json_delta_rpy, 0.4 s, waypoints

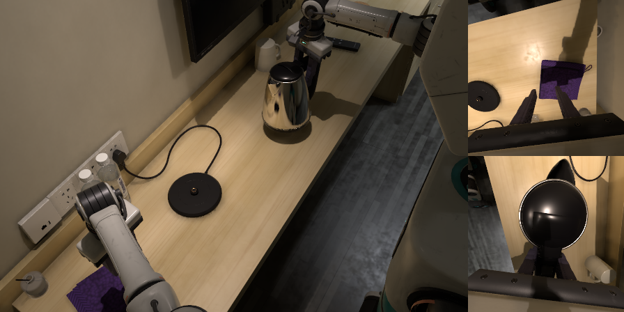R 576 -480 905, 10 -4 -99, 96 -27 11, 36. L 649 252 878, 13 -4 -99, 5 100 -3, 49. Camera 151 481 1739, 39 -53 -75, -84 -54 -5

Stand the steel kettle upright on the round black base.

{"right": {"position": {"x": 9.4, "y": 130.9, "z": 5.6}, "rotation": {"roll": 0.8, "pitch": -1.6, "yaw": -27.5}, "grip": 0.20}, "left": {"position": {"x": -0.4, "y": 0.2, "z": 0.4}, "rotation": {"roll": 0.0, "pitch": -0.1, "yaw": 0.0}}}
